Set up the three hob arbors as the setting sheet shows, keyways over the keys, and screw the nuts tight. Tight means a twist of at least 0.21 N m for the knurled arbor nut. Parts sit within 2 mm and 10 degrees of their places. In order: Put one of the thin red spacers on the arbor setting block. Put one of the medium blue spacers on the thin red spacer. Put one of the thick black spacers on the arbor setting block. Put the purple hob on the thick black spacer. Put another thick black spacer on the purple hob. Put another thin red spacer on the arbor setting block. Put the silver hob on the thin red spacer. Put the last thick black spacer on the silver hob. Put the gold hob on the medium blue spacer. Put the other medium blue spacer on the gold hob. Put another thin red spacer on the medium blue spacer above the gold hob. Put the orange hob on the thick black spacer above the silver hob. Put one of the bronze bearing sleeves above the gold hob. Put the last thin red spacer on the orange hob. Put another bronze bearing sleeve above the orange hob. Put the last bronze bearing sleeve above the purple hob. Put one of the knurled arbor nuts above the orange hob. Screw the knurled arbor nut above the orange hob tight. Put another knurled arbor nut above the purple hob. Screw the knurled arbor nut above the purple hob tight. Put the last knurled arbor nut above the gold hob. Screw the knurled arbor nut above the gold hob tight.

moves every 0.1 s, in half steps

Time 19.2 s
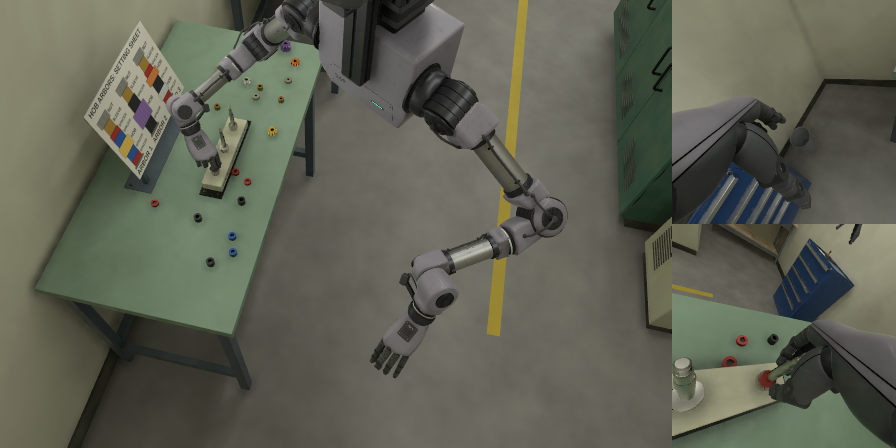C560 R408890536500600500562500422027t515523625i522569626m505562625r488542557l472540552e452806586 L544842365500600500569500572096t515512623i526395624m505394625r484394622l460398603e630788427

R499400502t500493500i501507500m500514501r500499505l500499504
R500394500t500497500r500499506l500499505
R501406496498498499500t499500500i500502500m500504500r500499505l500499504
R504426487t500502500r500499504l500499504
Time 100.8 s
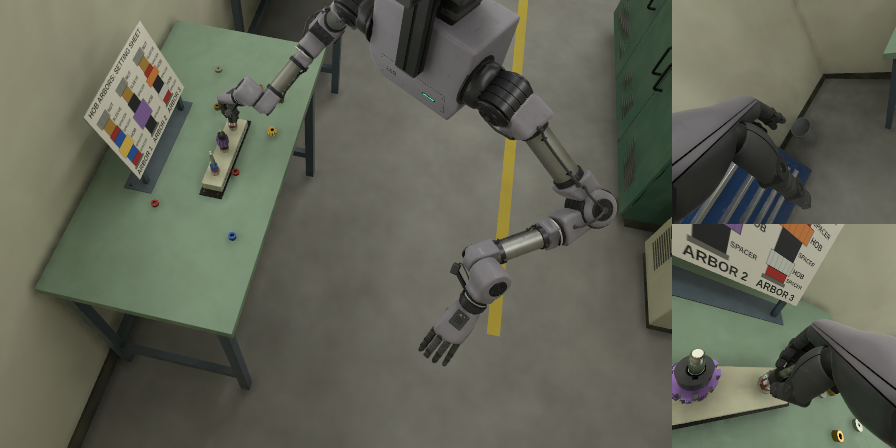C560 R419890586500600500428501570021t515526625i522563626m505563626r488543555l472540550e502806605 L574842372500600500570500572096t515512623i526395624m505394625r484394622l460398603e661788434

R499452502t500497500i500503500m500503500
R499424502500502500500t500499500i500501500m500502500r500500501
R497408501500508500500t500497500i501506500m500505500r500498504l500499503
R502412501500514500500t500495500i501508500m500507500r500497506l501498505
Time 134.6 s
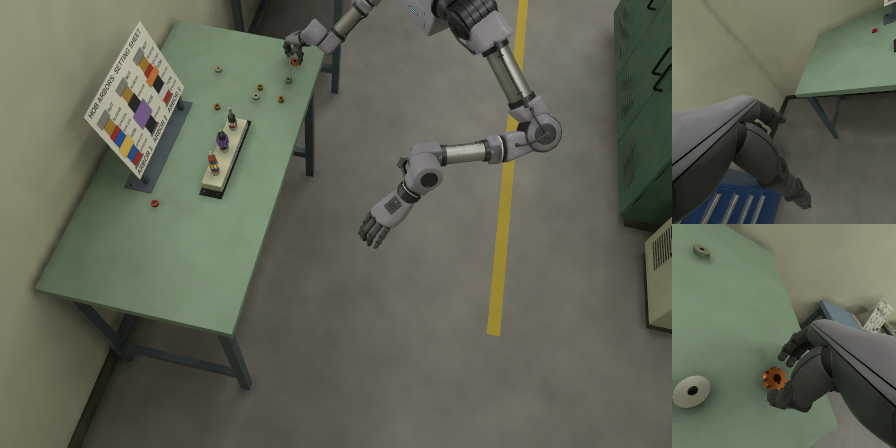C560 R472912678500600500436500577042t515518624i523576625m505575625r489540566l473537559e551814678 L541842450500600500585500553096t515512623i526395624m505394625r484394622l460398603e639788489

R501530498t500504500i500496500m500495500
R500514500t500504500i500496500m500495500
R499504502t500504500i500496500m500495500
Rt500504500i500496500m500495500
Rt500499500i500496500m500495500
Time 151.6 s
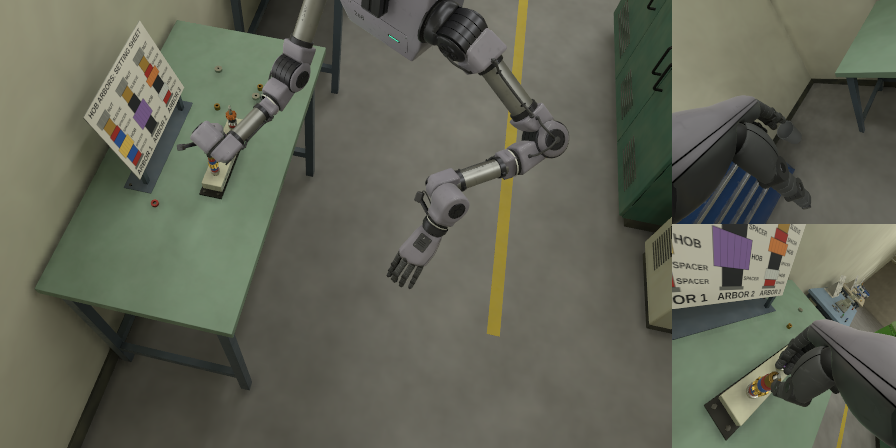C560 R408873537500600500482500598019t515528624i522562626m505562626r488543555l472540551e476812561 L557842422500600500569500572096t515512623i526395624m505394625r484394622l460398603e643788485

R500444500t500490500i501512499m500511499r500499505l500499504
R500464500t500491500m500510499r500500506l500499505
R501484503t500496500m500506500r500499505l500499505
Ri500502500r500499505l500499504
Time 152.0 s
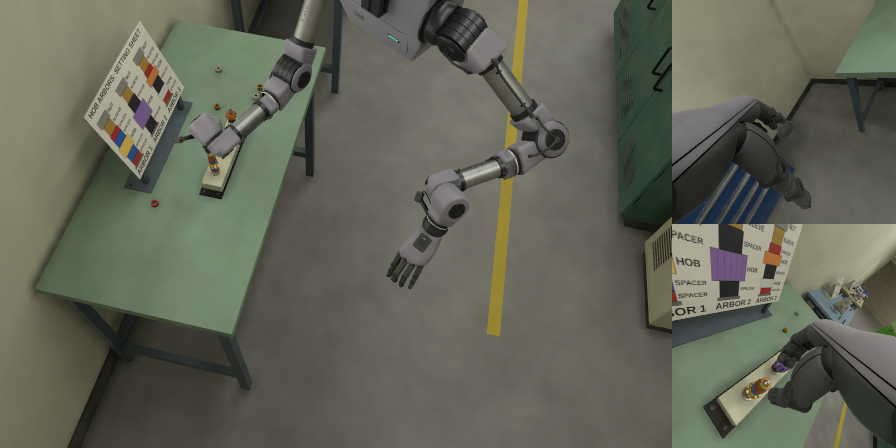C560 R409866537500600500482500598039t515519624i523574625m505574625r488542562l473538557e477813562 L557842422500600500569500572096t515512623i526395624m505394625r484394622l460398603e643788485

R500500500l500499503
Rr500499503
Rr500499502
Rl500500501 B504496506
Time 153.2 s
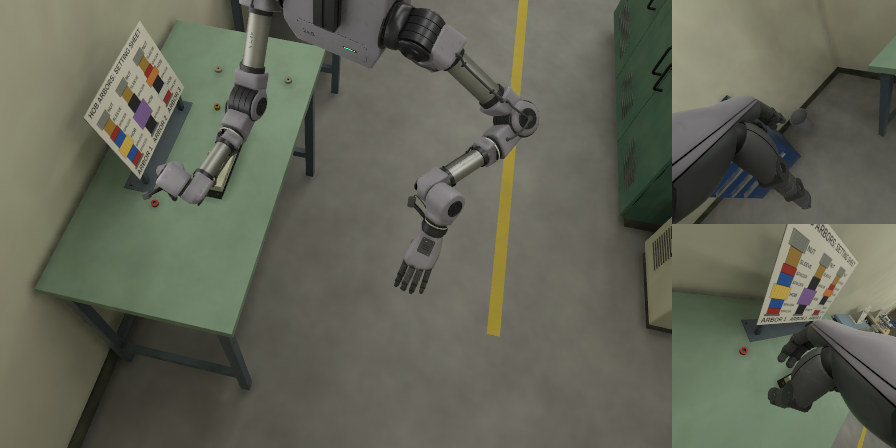C560 R385866487500600500456500590040t515519624i523574625m505574625r489540566l473538560e446813533 L559842417500600500546500589096t515512623i526395624m505394625r484394622l460398603e626788500

B554465564
B552467561
B546470554
B538475546
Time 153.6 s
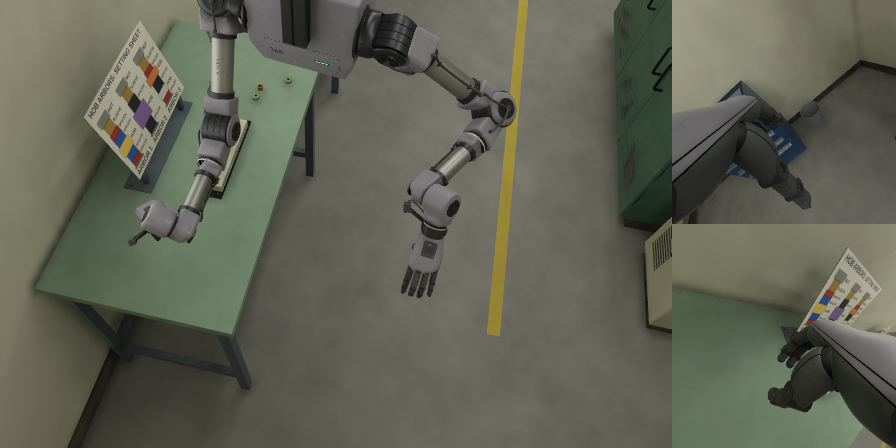C560 R378866453500600500441500581040t515519624i523574625m505574625r489540566l473538560e429813508 L561841415500600500531500595096t515512623i526395624m505394625r484394622l460398603e613788508

B529480536
B519487523
B509493511
hold
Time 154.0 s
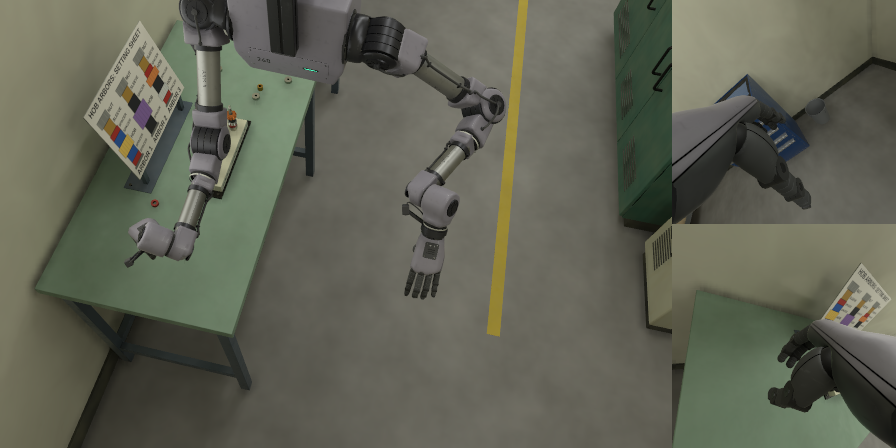C560 R376866442500600500437500577040t515519624i523574625m505574625r489540566l473538560e424813497 L562842414500600500525500597096t515512623i526395624m505394625r484394622l460398603e606788511

hold
hold
hold
hold
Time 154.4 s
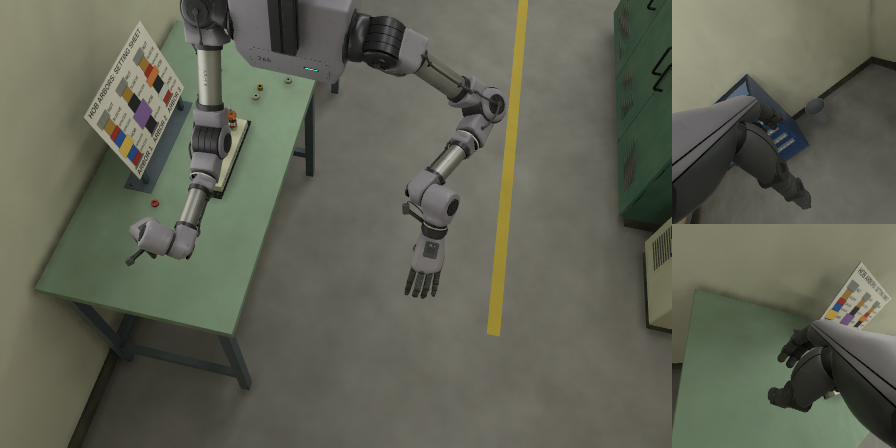C560 R377866442500600500437500577040t515519624i523574625m505574625r489540566l473538560e424813498 L562842414500600500525500597096t515512623i526395624m505394625r484394622l460398603e606788511

R495502503500492500500
R488506505500480500500
R474514508500454500500
R463520509500430500500
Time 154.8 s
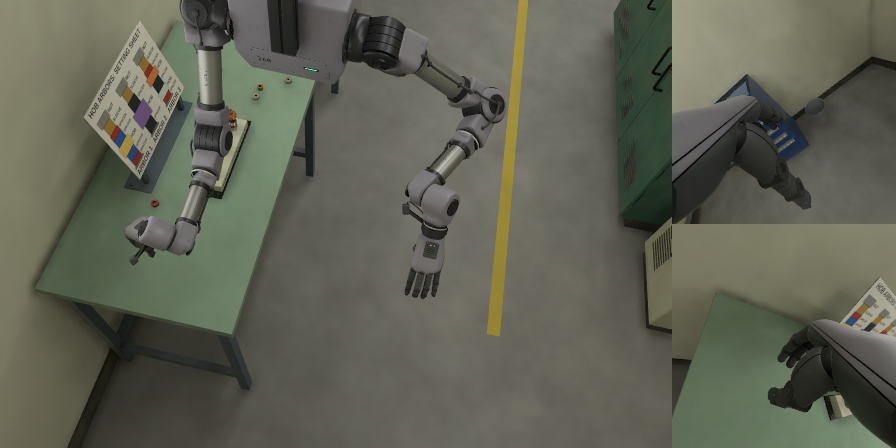C560 R373868443500600500421500561040t515519624i523574625m505574625r489540566l473538560e424815502 L562842414500600500525500597096t515512623i526395624m505394625r484394622l460398603e606788511

R463524511500416500500
R463526509500408500500
R470526509497406501500
R476528509497404501500
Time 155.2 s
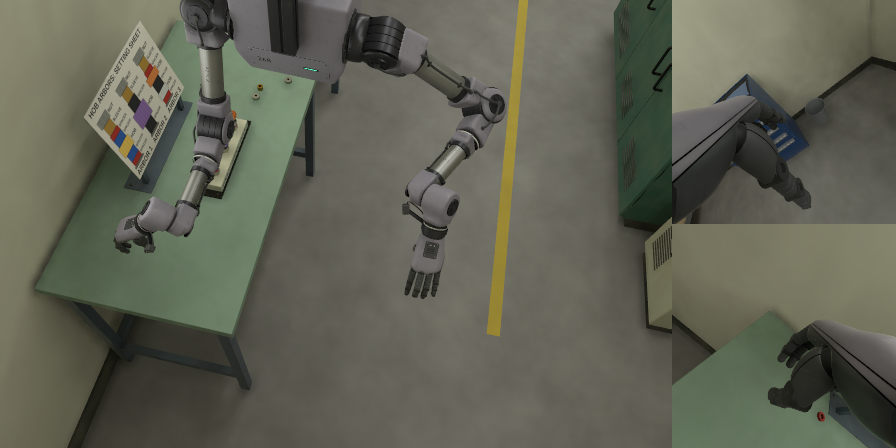C560 R366873445500600500400500500040t515519624i523574625m505574625r489540566l473538560e423822518 L562842414500600500525500597096t515512623i526395624m505394625r484394622l460398603e606788511

R484528512497404501500
R489526513498406499500
R496526518498404499500
R501526521498404499500
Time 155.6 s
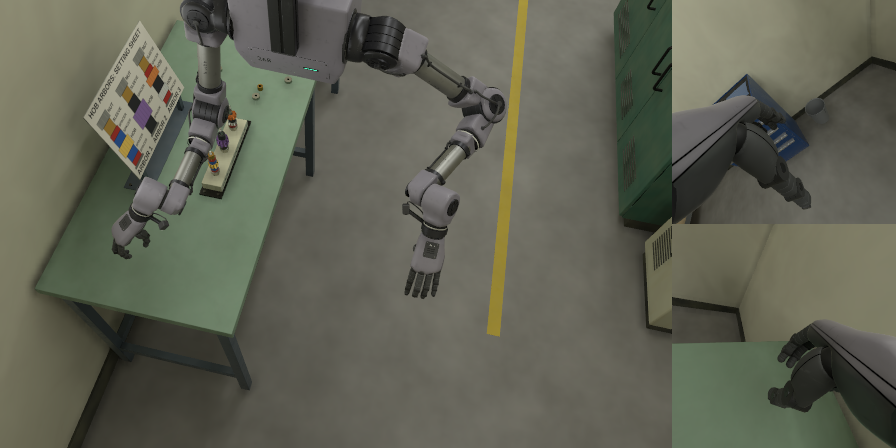C560 R364879449500600501423501436040t515519624i523574625m505574625r489540566l473538560e417826536 L562842414500600500525500597096t515512623i526395624m505394625r484394622l460398603e606788511

R507526525498406499500
R509526530498408499500
R512526540498406499500
R512526546499406497500
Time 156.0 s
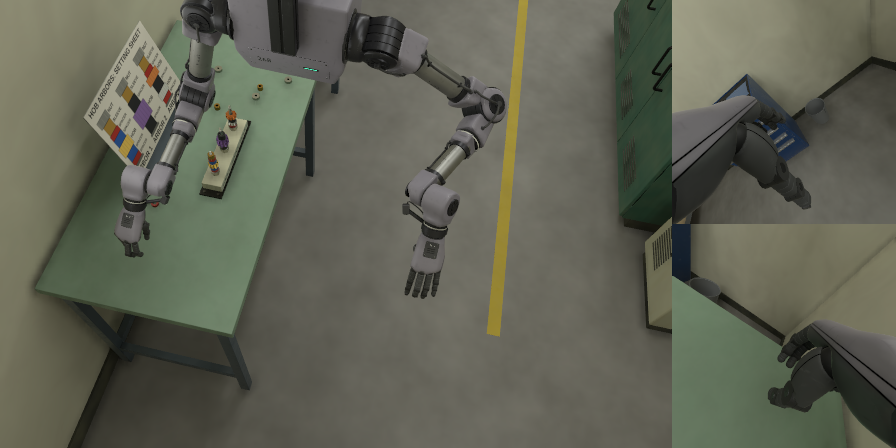C560 R366885456499600501479501402040t515519624i523574625m505574625r489540566l473538560e406824550 L562842414500600500525500597096t515512623i526395624m505394625r484394622l460398603e606788511

R512526554499406497500
R512524561499406497500
R511526569501404496500
R508526572501404496500
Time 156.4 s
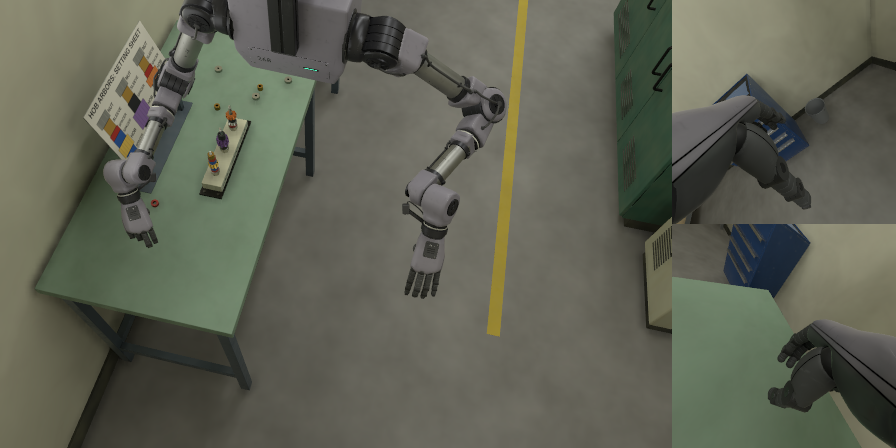C560 R369890469499600501546501411040t515519624i523574625m505574625r489540566l473538560e391818558 L562842414500600500525500597096t515512623i526395624m505394625r484394622l460398603e606788511

R502526578499404496500
R498526584499406496500
R491524587501406498500
R486524588503406499500
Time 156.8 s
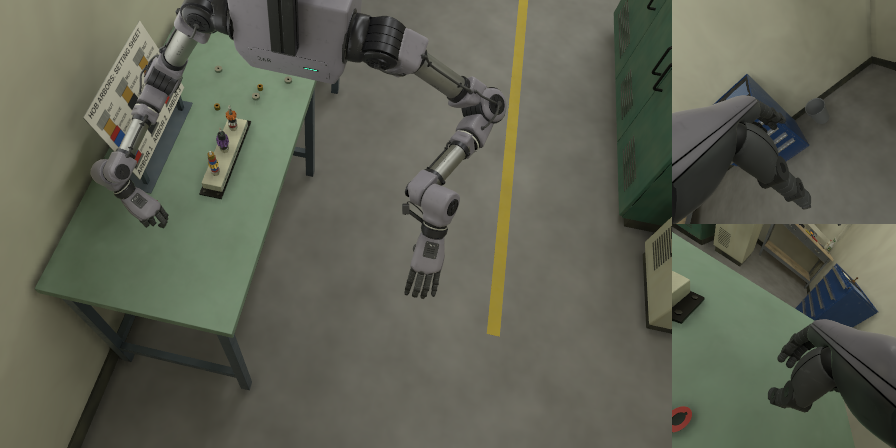C560 R368896486499600499591501459040t515519624i523574625m505574625r489540566l473538560e383814556 L562842414500600500525500597096t515512623i526395624m505394625r484394622l460398603e606788511

R479526592503406499500
R472526592503406497500
R468524586503410499500
R467522578503418499500
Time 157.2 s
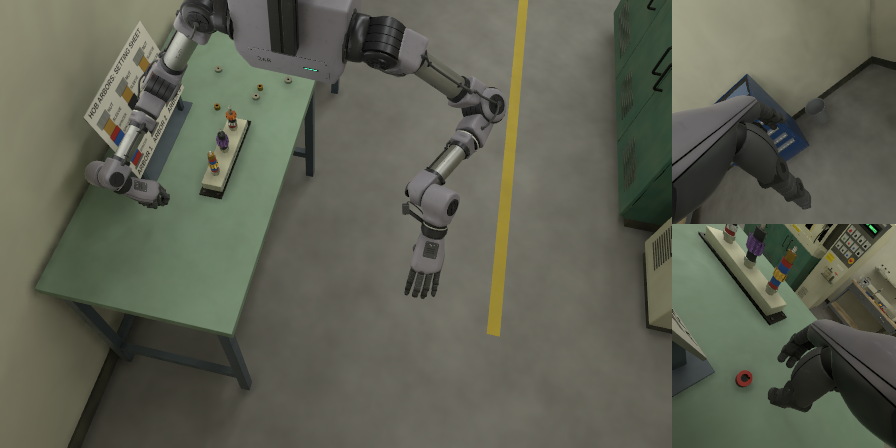C560 R362901505500600499597501524040t515519624i523574625m505574625r489540566l473538560e383814551 L562842414500600500525500597096t515512623i526395624m505394625r484394622l460398603e606788511

R473516557503440499500
R484510531503466499500
R492504512502486501500
hold
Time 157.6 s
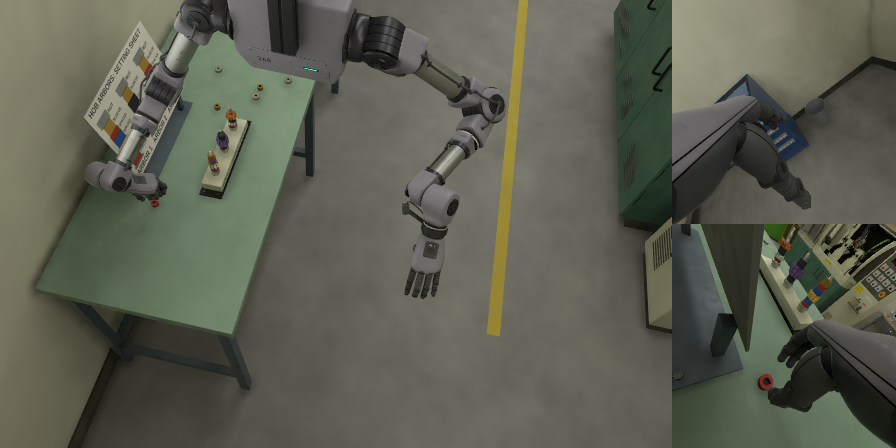C560 R359903511501600499589500545040t515519624i523574625m505574625r489540566l473538560e384815548 L562842414500600500525500597096t515512623i526395624m505394625r484394622l460398603e606788511

hold
hold
hold
R500508500
R499520502t500502500i500499500m500499500
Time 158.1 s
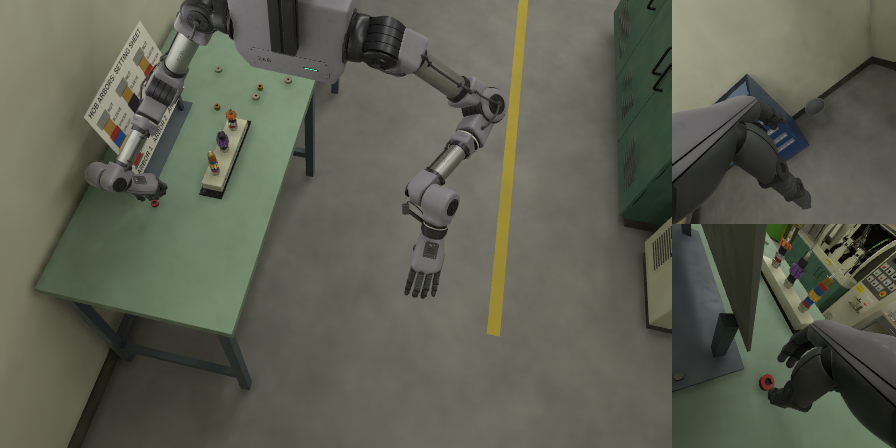C560 R359904511500600500590500545040t515519624i523574625m505574625r489540566l473538560e384815547 L562842414500600500525500597096t515512623i526395624m505394625r484394622l460398603e606788511

R501540503500498500500t500505500i500496500m500495500
R501554503
R502548501t500504500i500496500m500495500
R500528500t500504500i500496500m500495500
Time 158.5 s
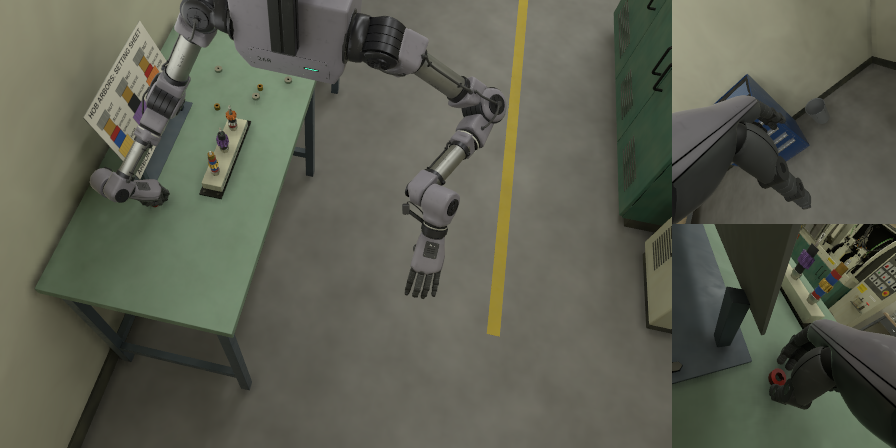C560 R359914511501600500589500545030t515524624i523570625m505569625r489540566l473538560e386816538 L562842414500600500525500597096t515512623i526395624m505394625r484394622l460398603e606788511

R499514502i500496500
R500508500t500504500i500496500m500495500
R502506501t500503500i500496500m500495500
Rt500503500i500495500
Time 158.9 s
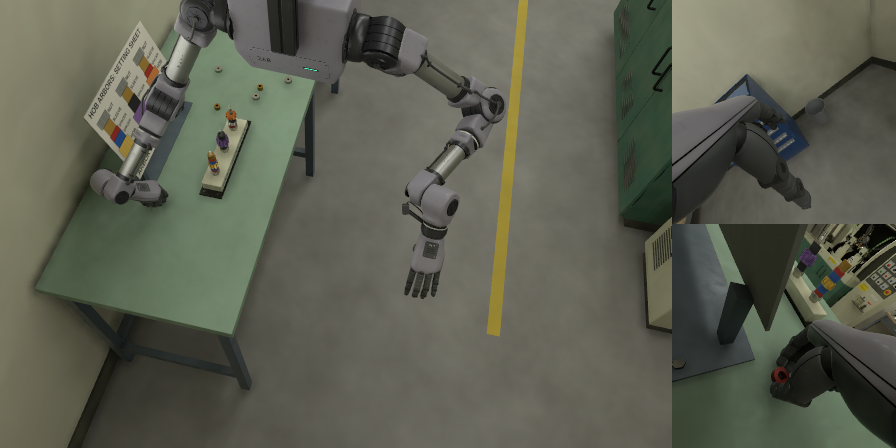C560 R358914511500600500589500545023t515527624i522566625m505564625r489540566l473538560e387816535 L562842414500600500525500597096t515512623i526395624m505394625r484394622l460398603e606788511

Rt500499500m500501500
Ri499495500m500501500
Ri499495500
Ri499494500
Rt501505499i500498499m500498499
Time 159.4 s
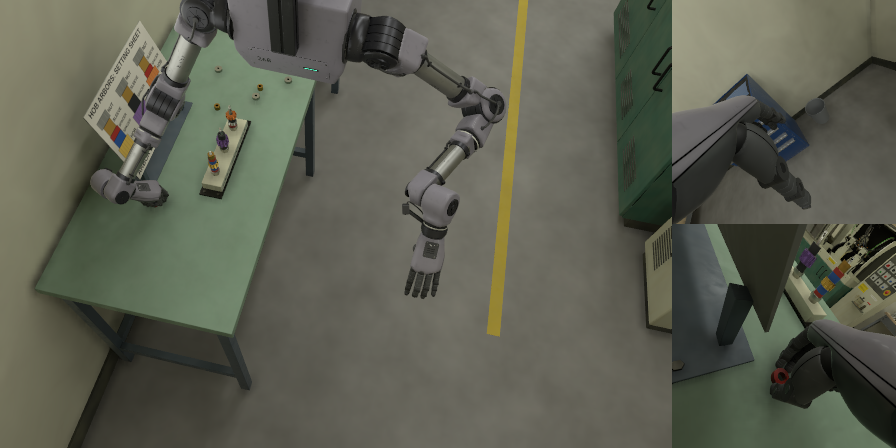C560 R359914512501600500589499545023t515525624i522562626m505565625r489540566l473538560e387816535 L562842414500600500525500597096t515512623i526395624m505394625r484394622l460398603e606788511

R500498500t501513497i500496498m500494498r500500498l500500498
R500484500t502519495i499493497m500492497r500500497
R500450500t501514497i500494498m500493498l500500497
R500418500t501510498m500494498r500500497
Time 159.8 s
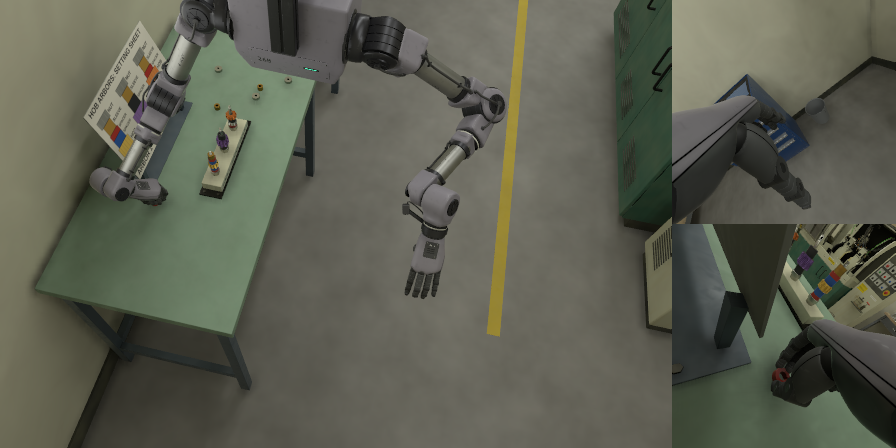C560 R359910511500600500589500545018t515530624i522561625m505564625r489540563l473538558e386817542 L562842414500600500525500597096t515512623i526395624m505394625r484394622l460398603e606788511

R497400501500496500500t501511497i499493498m500493497r500500497l500500498
R501392504500490500500t501513496m500492497l500500498
R510388514500484500500t501515496i499492498m500491497r500500497l500500498
R524390529501480498500l500500498
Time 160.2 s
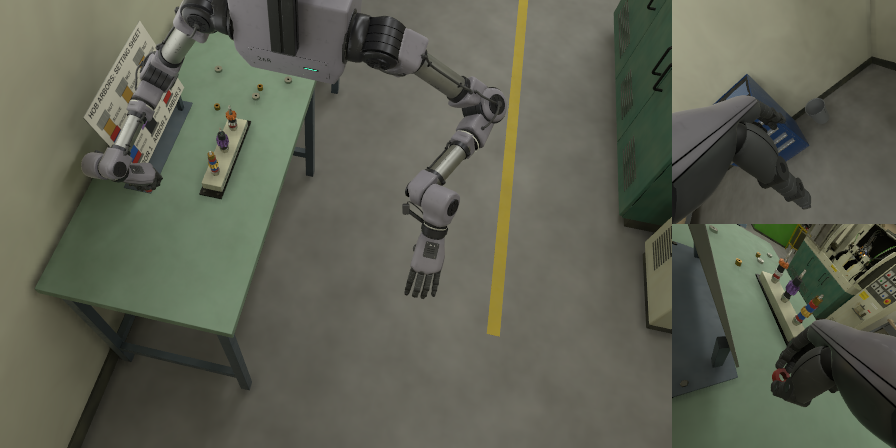C560 R359888512499600500586501551018t515529624i522561625m505563625r489540560l473538555e379810560 L562842414500600500525500597096t515512623i526395624m505394625r484394622l460398603e606788511

R545394555501478498500r500501497l500501498
R564398575501476498500l500501498
R578424590501476496500
R581452589501476496500t501516495i500494497m500492496r500501498l500501498
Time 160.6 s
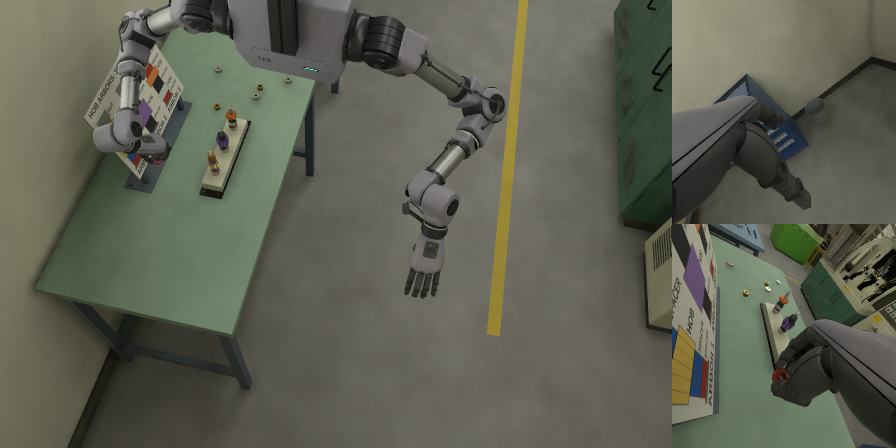C560 R371868526498600499576502565017t515529624i522560625m505563625r488541557l473539553e366789581 L562842414500600500525500597096t515512623i526395624m505394625r484394622l460398603e606788511

R579476586501478496500
R570492577501480496500
R549498556501486496500
R528500530501492498500t501512496i500495499m500493497r500501500l500501499
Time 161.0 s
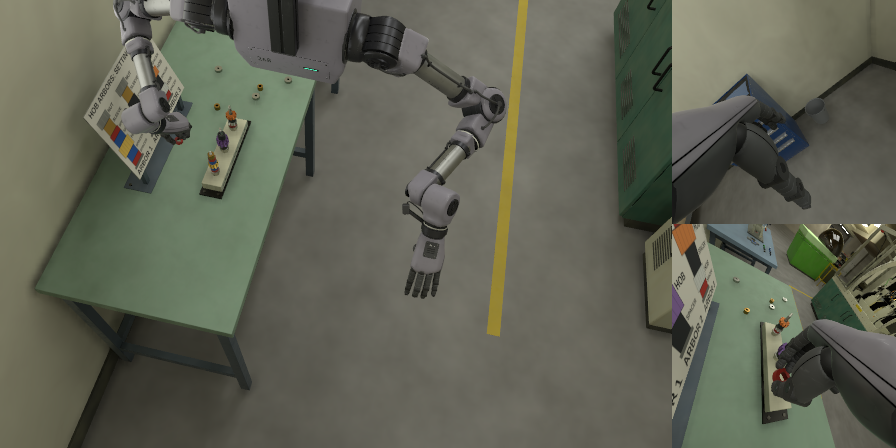C560 R386865542500600500566500575017t514529624i522560624m505563625r488542556l472539551e366779592 L562842414500600500525500597096t515512623i526395624m505394625r484394622l460398603e606788511

R511498512t501510498i500496500m500494498
hold
Ri500496499
Rt501510497
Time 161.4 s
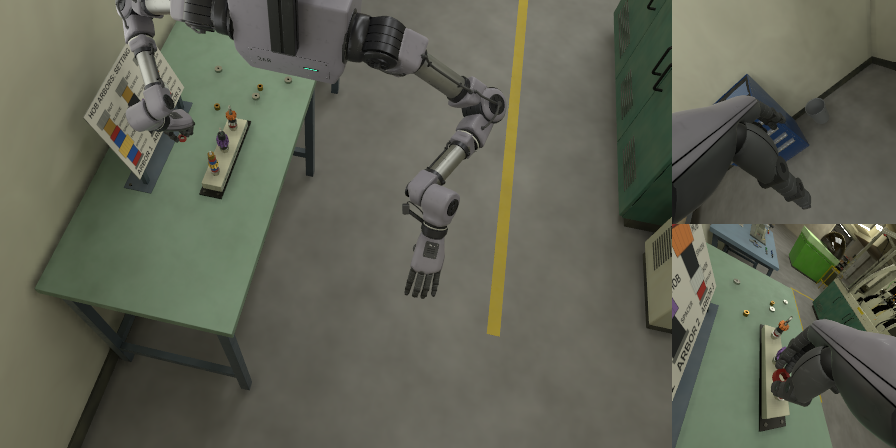C560 R387865543500600500565500576018t514529624i522561625m505564625r488543556l472540550e366779592 L562842414500600500525500597096t515512623i526395624m505394625r484394622l460398603e606788511

B499501500
B494502503
B484505508
B472508515
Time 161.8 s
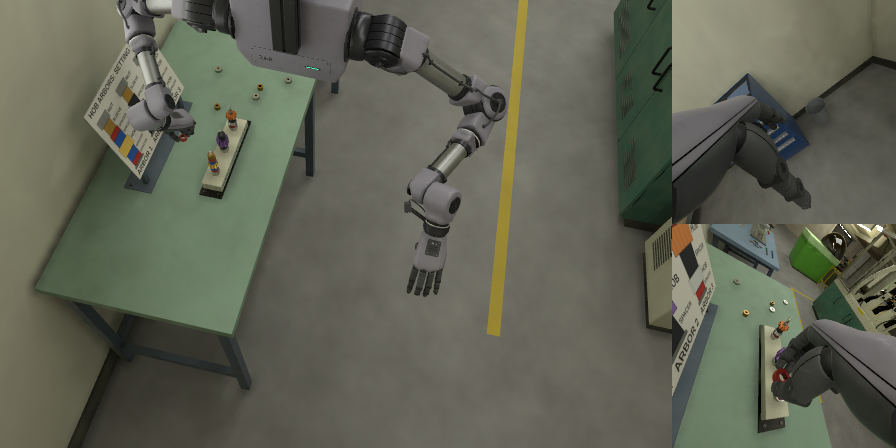C560 R388865544500600500565500576018t514529624i522561625m505564625r488543556l472540550e367779593 L564841417500600500524500597096t515512623i526395624m505394625r484394622l460398603e608788514

B460511521
B451514526
B444516530
B438517534
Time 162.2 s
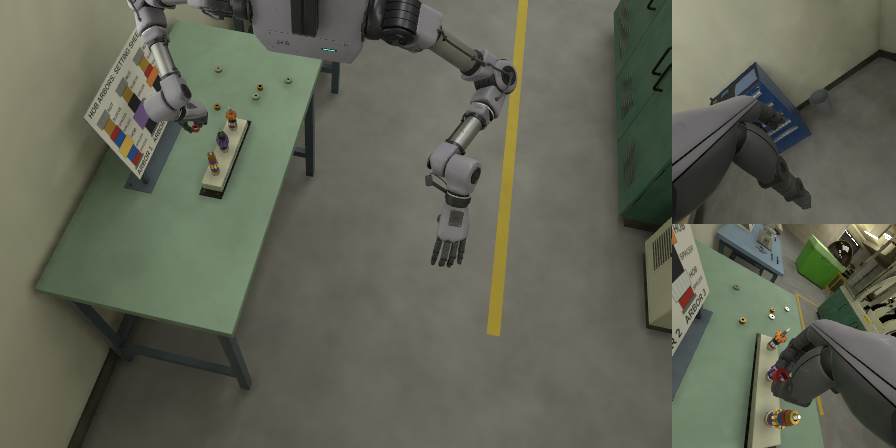C560 R398865555500600500559500581018t514529624i522561625m505564625r488543556l472540550e374779602 L583841441500600500517500599096t515512623i526395624m505394625r484394622l460398603e620788541

B436517535
B434518535
B436518534
B440516532
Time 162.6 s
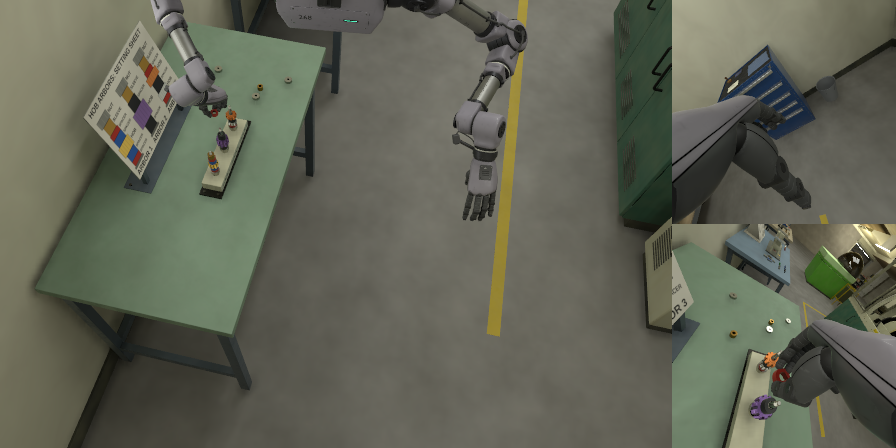C560 R411865572500600500551500586018t514529624i522561625m505564625r488543556l472540550e381779616 L607842476500600500507500600096t515512623i526395624m505394625r484394622l460398603e633788579

B445515530
B453513525
R499500497 B463511520
B473508515
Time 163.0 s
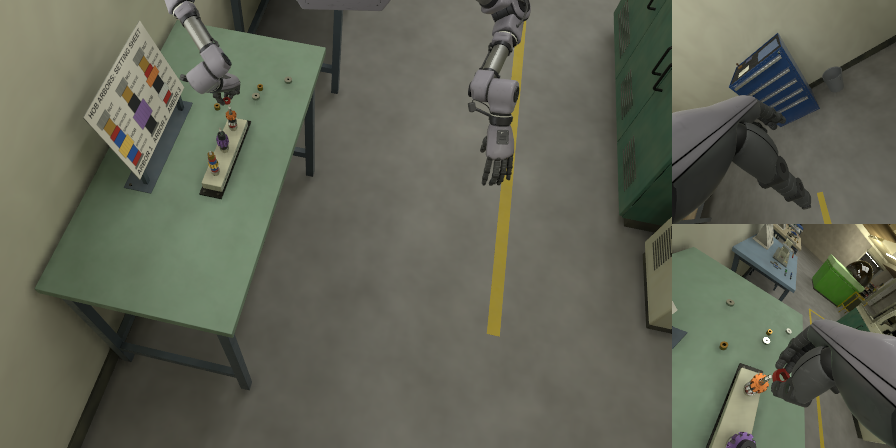C560 R419865584500600500544500590018t514529624i522561625m505564625r488543556l472540550e386779626 L621842504500600500499500600096t515512623i526395624m505394625r484394622l460398603e640788609

B485504509
hold
hold
hold
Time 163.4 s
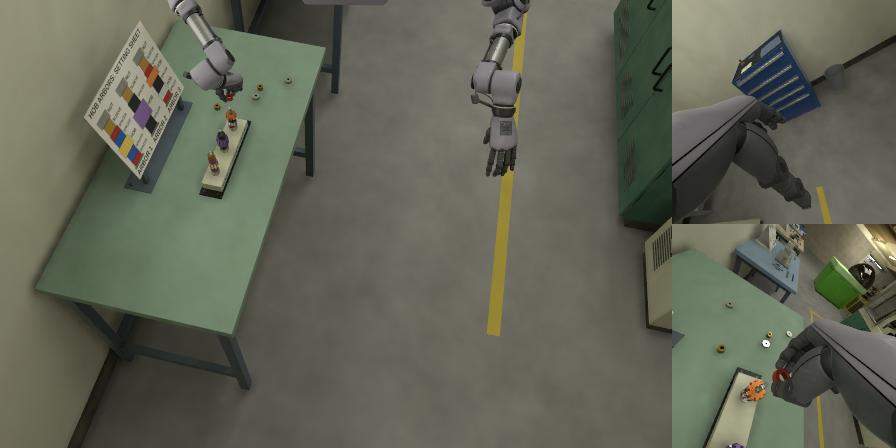C560 R420865586500600500542500591018t514529624i522561625m505564625r488543556l472540550e387779628 L624842510500600500498500600096t515512623i526395624m505394625r484394622l460398603e640788615

hold
hold
hold
R498512499
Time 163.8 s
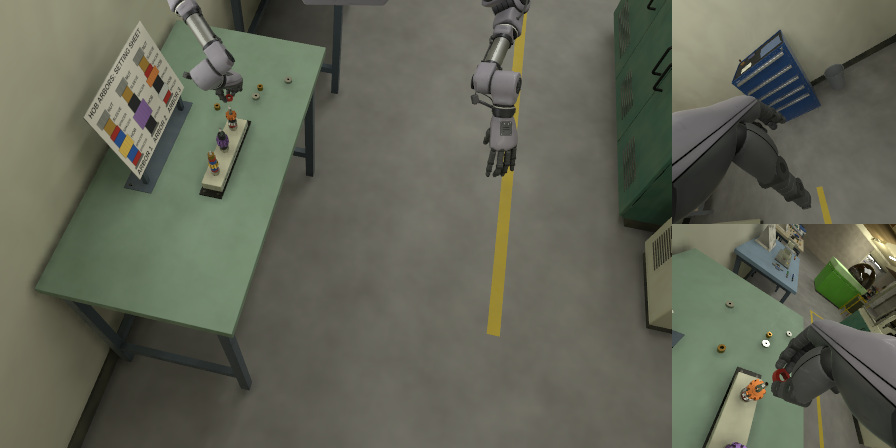C560 R420865586500600500542500591018t514529624i522561625m505564625r488543556l472540550e387779628 L624842510500600500498500600096t515512623i526395624m505394625r484394622l460398603e640788615

R499522497
hold
R500506500t502510498m500493497
hold
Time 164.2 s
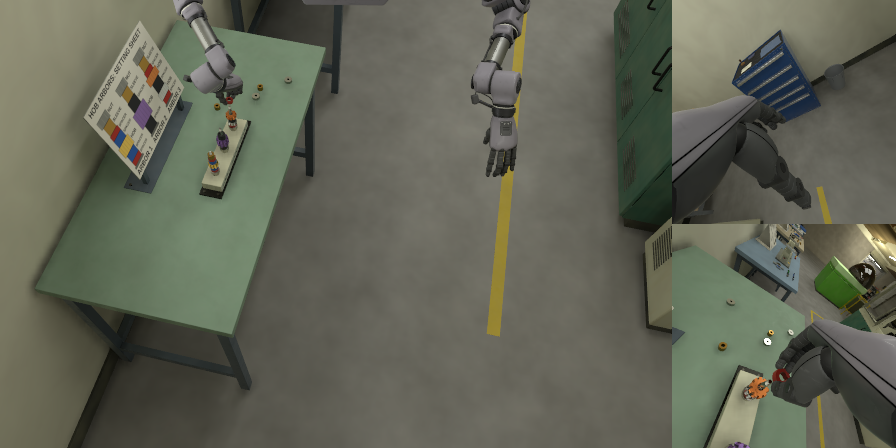C560 R420868586500600500542500591018t515529624i522561625m505563625r488543556l472540550e391785631 L624842510500600500498500600096t515512623i526395624m505394625r484394622l460398603e640788615

hold
hold
R500498500
hold
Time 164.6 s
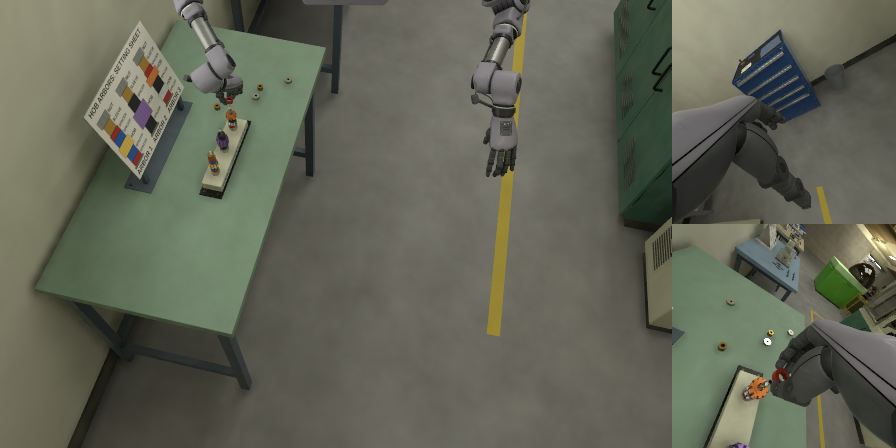C560 R420868586500600500542500591018t515529624i522561625m505563625r488543556l472540550e392785631 L624842510500600500498500600096t515512623i526395624m505394625r484394622l460398603e640788615

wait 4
R501500498
hold
hold
hold
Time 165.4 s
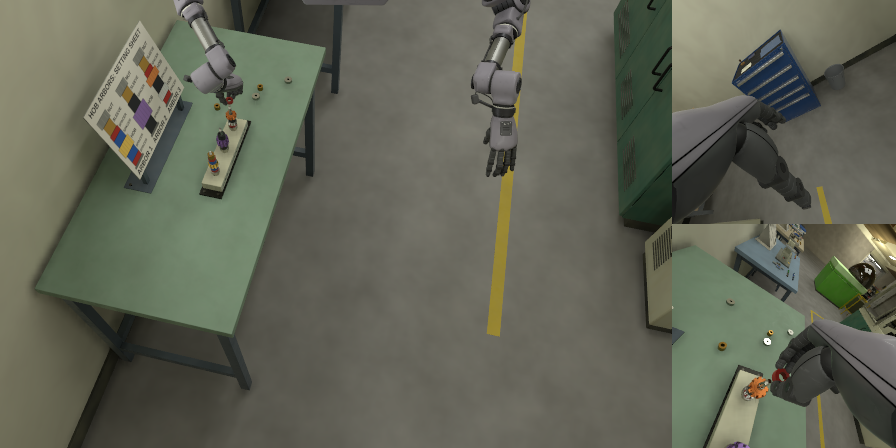C560 R420868586500600500542500591018t515529624i522561625m505563625r488543556l472540550e392785631 L624842510500600500498500600096t515512623i526395624m505394625r484394622l460398603e640788615

R498504499t500511497
R496508501500498500500
R496510501500496500500
R496510499500496500500
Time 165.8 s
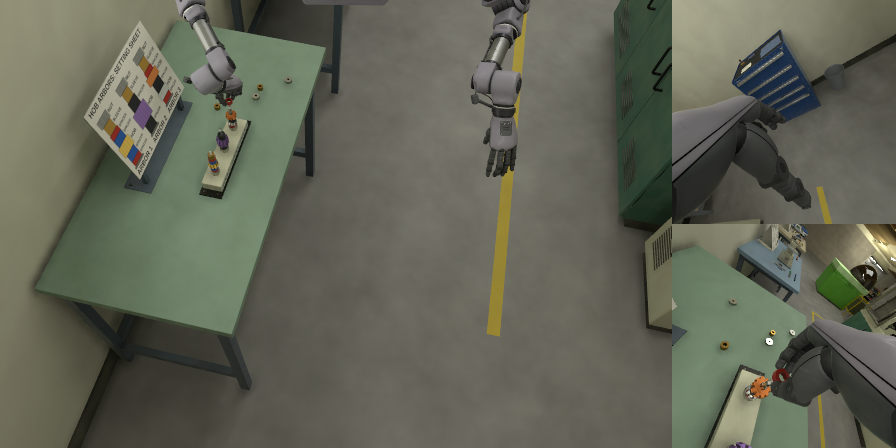C560 R419870586500600500541500591018t515529624i522561625m505563625r488543556l472540550e393787631 L624842510500600500498500600096t515512623i526395624m505394625r484394622l460398603e640788615

R498510499
R498510499
R498514499
R500520500
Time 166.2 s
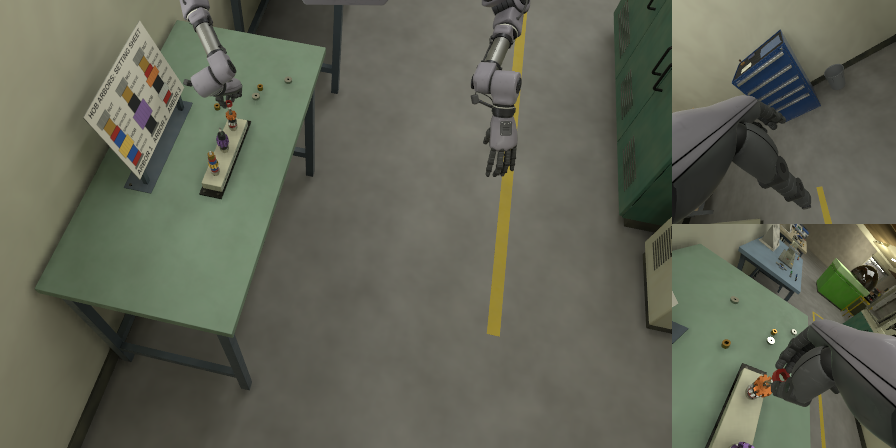C560 R419872586500600500540500591018t515529624i522561625m505563625r488543556l472540550e397791632 L624842510500600500498500600096t515512623i526395624m505394625r484394622l460398603e640788615

R500522500
R500522500
R500526500
R500530500
